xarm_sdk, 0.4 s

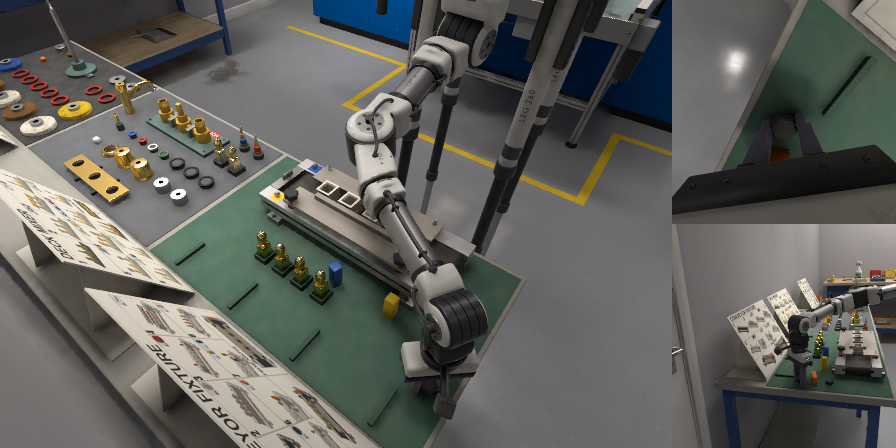R 808 284 17, 0 0 -100, 68 -74 0, 32. Base. Camera 1120 324 715, -54 -42 -73, -61 79 0
arm.set_servo_cartesian([807.8, 283.6, 16.7, 179.9, -0.1, 42.6])
arm.set_gripper_position(250)
base.move(0.0, 0.0, 0.0)

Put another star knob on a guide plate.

arm.set_servo_cartesian([809.6, 283.2, 45.8, 179.9, -0.1, 42.6])
arm.set_gripper_position(0)
base.move(-0.1, -0.1, 0.0)
